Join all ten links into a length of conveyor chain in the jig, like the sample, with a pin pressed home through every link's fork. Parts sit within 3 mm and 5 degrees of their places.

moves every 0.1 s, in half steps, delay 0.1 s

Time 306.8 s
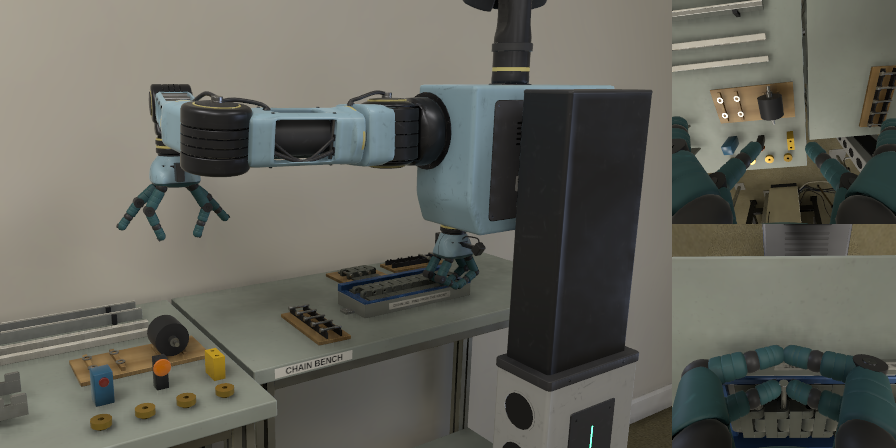C513 R564618592500600499415500447000t519493608i519506608m481509609r481490609e635553620 L429570530500600500590500543112t519592615i519409615m481468631r481531632e461523462

R497500510
Rt500502500
R501500503t500502499r500502499
hold
hold
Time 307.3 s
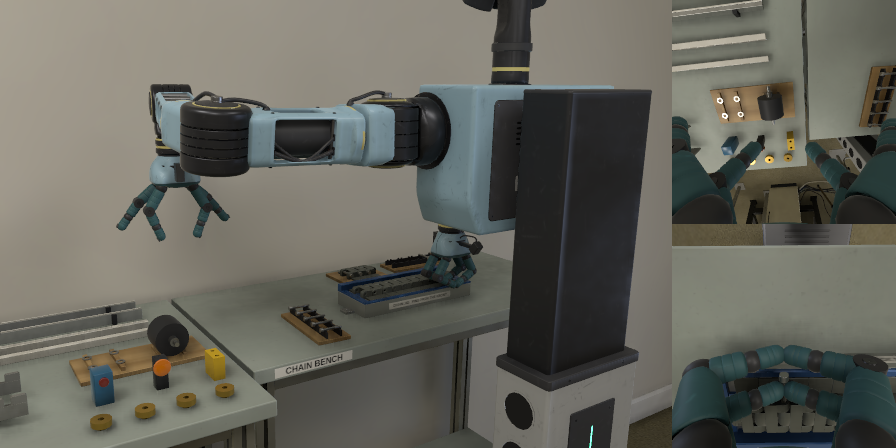C513 R563618594500600499415500447000t519494608i519506608m481507607r481493607e634553620 L429570530500600500590500543112t519592615i519409615m481468631r481531632e461523462

Rt500501499
Rt500499500i500500499m500501500r500499500
Rt500495500i500505500m500505501r500496501
Rt500492501i500508501m500507502r500493502
Rm500507502r500493502
hold
Rr500498501
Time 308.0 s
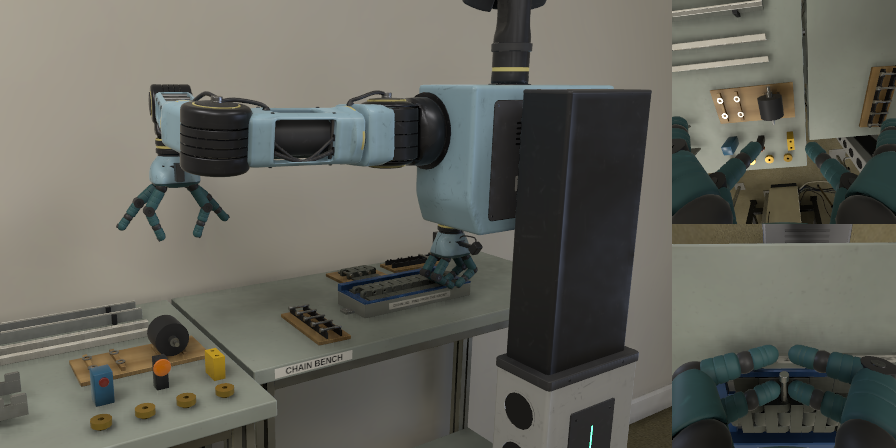C513 R563618594500600499415500447007t519488609i519511608m481511608r481489608e634553620 L429570531500600500590500543112t519592615i519409615m481468631r481531632e461523462

hold
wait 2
R504500497t500499500r500499500
R507498492
R510498485
R514498483
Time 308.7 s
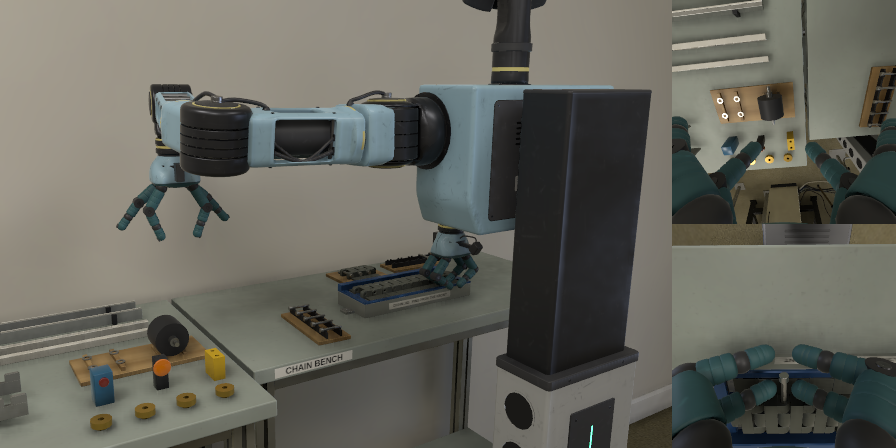C513 R563618594500600499415500447013t519485609i519514609m481515609r481485609e634553620 L429570531500600500590500543112t519592615i519409615m481468631r481531632e461523462

R516500479502500501500
R516500479
R513500480
R509500487
R507500492
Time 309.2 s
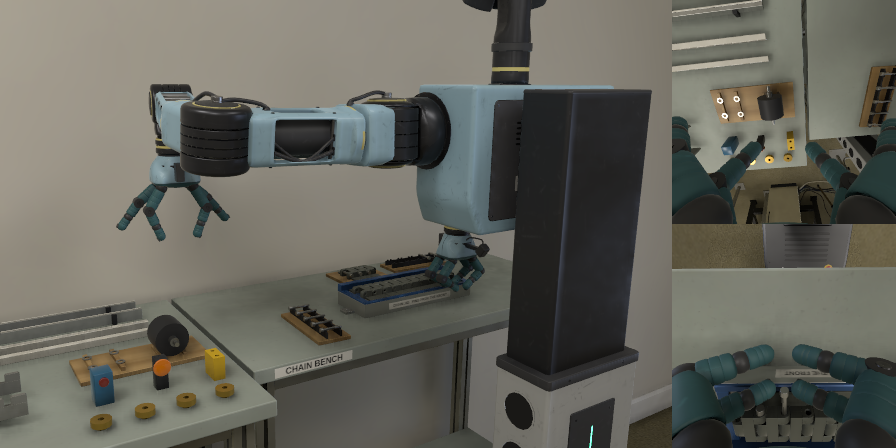C513 R566618590500600500415500447014t519485609i519514609m481515609r481485609e636553620 L429570530500600500590500543112t519592615i519409615m481468631r481531632e461523462

hold
hold
hold
R503500499t500505500i500495500m500495500r500505500
hold
R502500501t500505500i500495500m500495500r500505500
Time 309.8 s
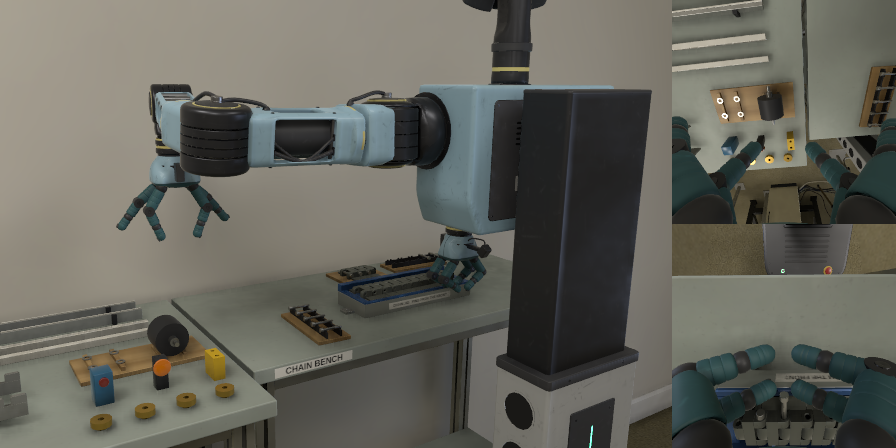C513 R566618589500600500415500447012t519485609i519514609m481514609r481485609e636554620 L429570531500600500590500543112t519592615i519409615m481468631r481531632e461523462

R500500504t500505500i500495500m500495500r500505500
R498500508t500505500i500495500m500495500r500505500
R497500510t500505500i500495500m500495500r500505500
R497500510t500501499i500499499m500499499r500502499
R497500510t500504496i500494495m500494495r500506495
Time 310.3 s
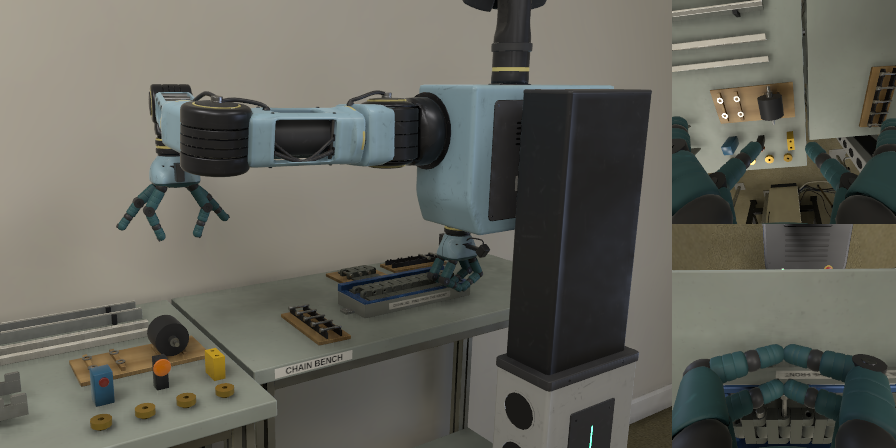C513 R566618590500600500415500447000t519494610i519507610m481507609r481493610e636554620 L429570531500600500590500543112t519592615i519409615m481468631r481531632e461523462

R496500511t500507494i500489491m500489491r500511491
R492500514t500510492i500485487m500486487r500515487e493492505
R492500514t500509493i500487489m500487489
R493500512i500487489r500513489
R495500513
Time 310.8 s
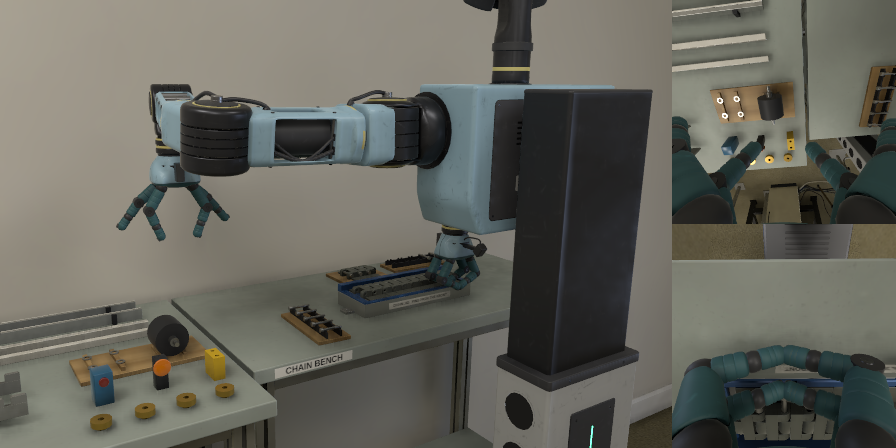C513 R565618592500600500415500447000t519495608i519505608m481505607r481495608e635553620 L429570530500600500590500543112t519592615i519409615m481468631r481531632e461523462

R493500517500502500500
R492500519
R491500520
R492500519
R493500517
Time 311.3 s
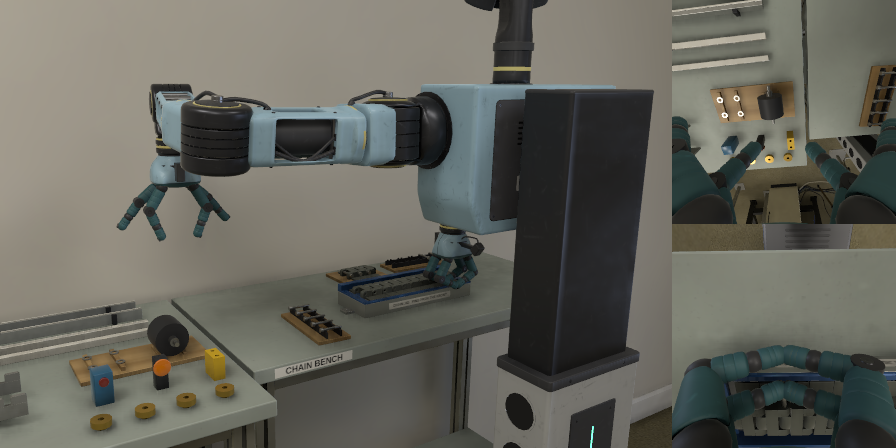C513 R564618594500600500415500447000t519495608i519505608m481505607r481495608e634552621 L429570530500600500590500543112t519592615i519409615m481468631r481531632e461523462

R494500515
R494500515
R494500515
R495500513
R495500513
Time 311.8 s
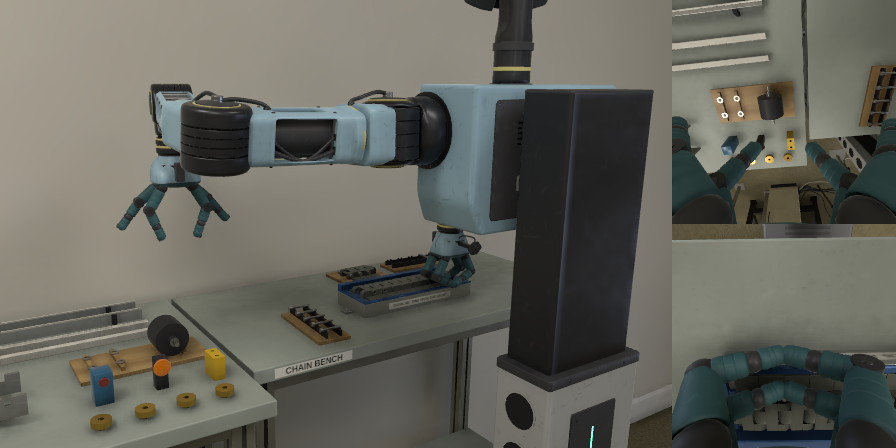C513 R563618595500600500415500447000t519495608i519505608m481505607r481495608e634552621 L429570530500600500590500543112t519592615i519409615m481468631r481531632e461523462

R496500511
R496500511
R495500513
hold
R493502512
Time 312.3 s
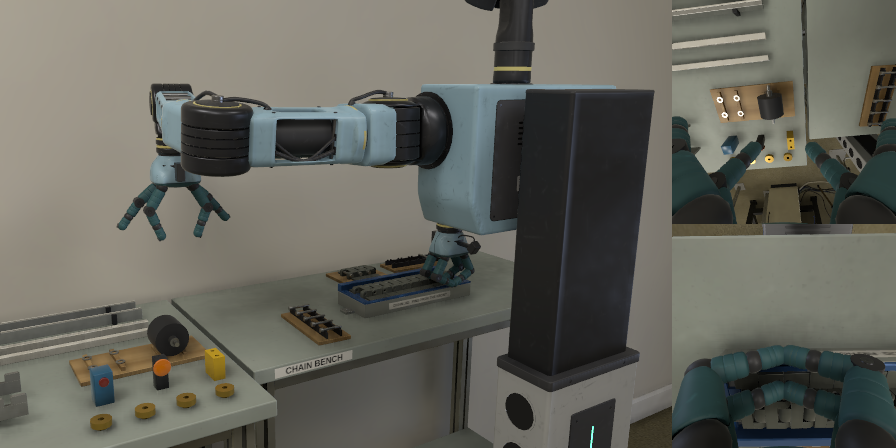C513 R562618596500600500415500447000t519495608i519505608m481505607r481495608e634552621 L429569530500600500590500543112t519592615i519409615m481468631r481531632e461523462

hold
R497502510
R502502505
R504502502
R505500498
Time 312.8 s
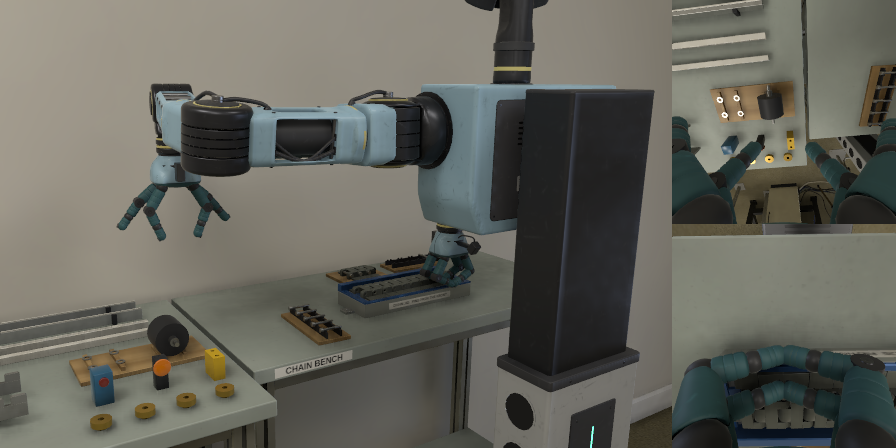C513 R562618596500600500415500447000t519495608i519505608m481505607r481495608e634552621 L429569530500600500590500543112t519592615i519409615m481468631r481531632e461523462

R506498494
R508496490
R509494487
R512494486
hold
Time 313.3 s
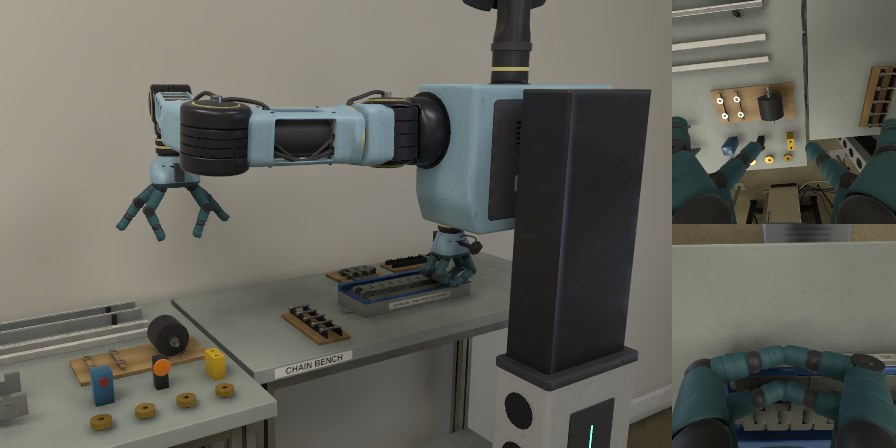C513 R563618594500600500415500448000t519495608i519505608m481505607r481495608e634552621 L429570531500600500590500543112t519592615i519409615m481468631r481531632e461523462

R506498494
hold
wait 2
R504494497
R506486497t500506495i500490491m500490492r500510491
R507472504t500499499i500499497m500499498r500501497
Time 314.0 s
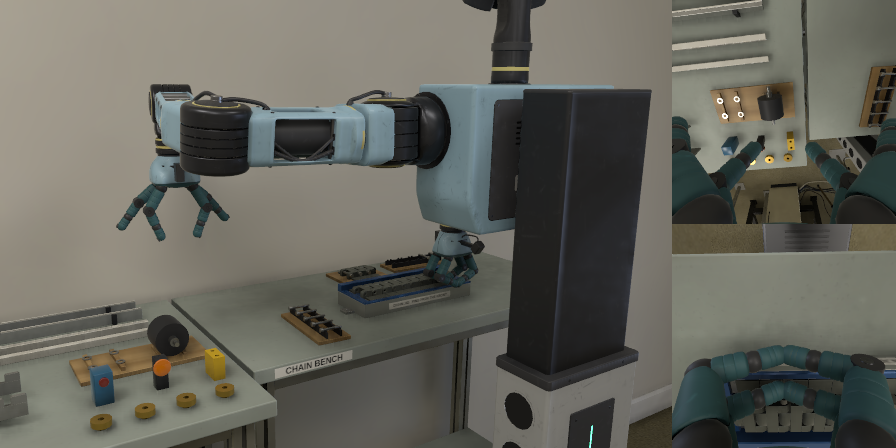C513 R564617593500600500415500448000t519495608i519505608m481505607r481495608e635552621 L429570531500600500590500543112t519592615i519409615m481468631r481531632e461523462

R507460517t500492501i500508501m500508501r500492501
R505458546t500491501i500510501m500510501r500491501
R502462572502500501500m500509502
R501472590t500496501i500505501m500505501r500495501
R501480598
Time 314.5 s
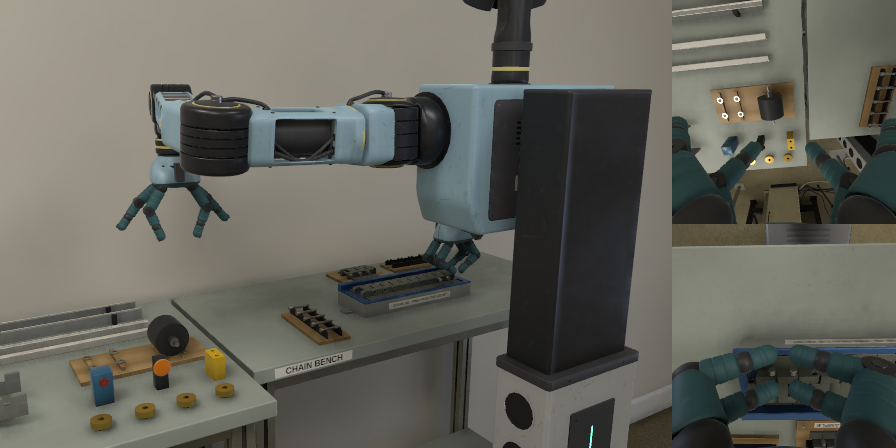C513 R565610599500600500415500448010t519486609i519513609m481513608r481487609e638548622 L429570530500600500590500543112t519592615i519409615m481468631r481531632e461523461

R499486602504502502500
R499490602
R499494602
R499496602504502502500
R499500602
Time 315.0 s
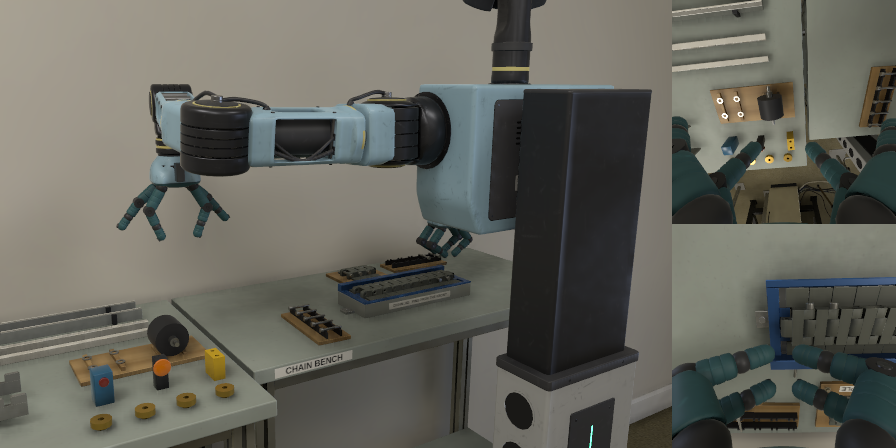C513 R564607621499600501415500448014t519485609i519515609m481515609r481485609e641544622 L429570531500600500590500543112t519592615i519409615m481468631r481531632e461523461

R499502602505502503500e489488508
R499506602
R498508604505502503500
R496512603
R497520601
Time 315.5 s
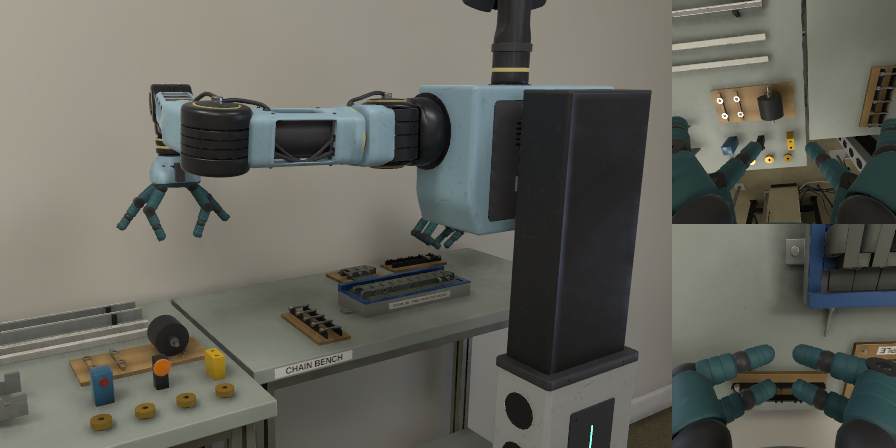C513 R563608643498600502414499449014t519485609i519515609m481515609r481485609e638542624 L429570531500600500590500543112t519592615i519409615m481468631r481531632e461523461

R497532594
R499544581504500500500
R501552557
R501554535
R501546514
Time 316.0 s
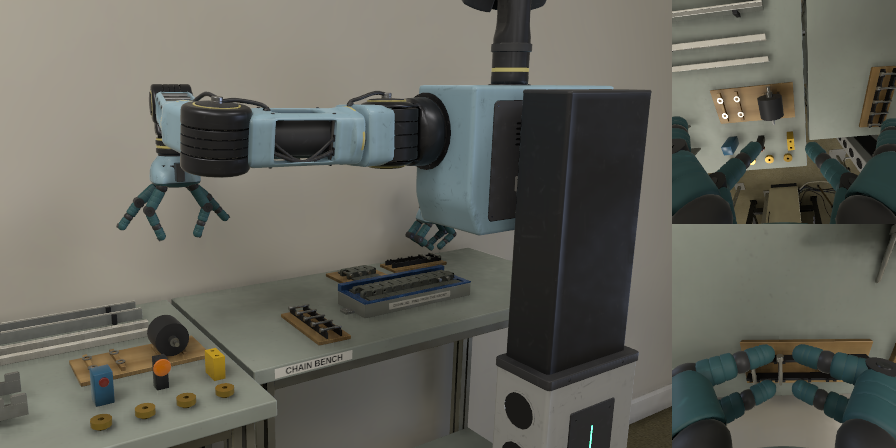C513 R562615663497600503414499449014t519485609i519515609m481515609r481485609e630544625 L429570531500600500590500543112t519592615i519409615m481468631r481531632e461523461

R503534504
R503518499
hold
hold
hold
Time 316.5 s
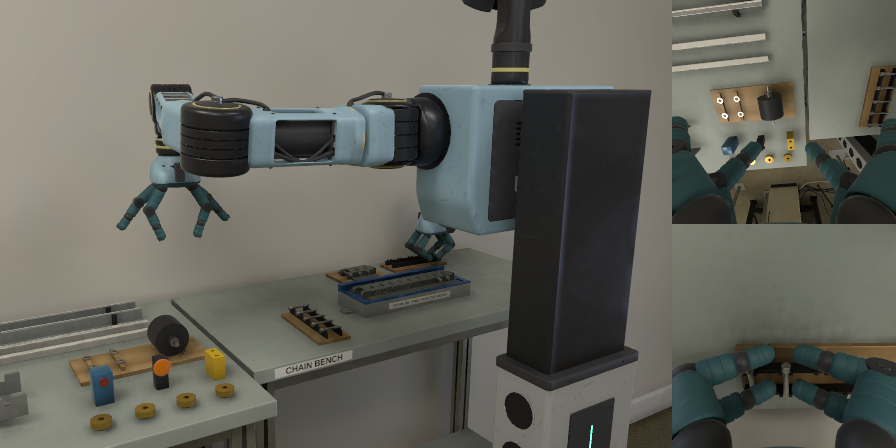C513 R562622665497600505414500449014t519485609i519515609m481515609r481485609e627547624 L429570531500600500590500543112t519592615i519409615m481468631r481531632e461523461

hold
R501502498
R502506496
R500510496
R499510497
hold
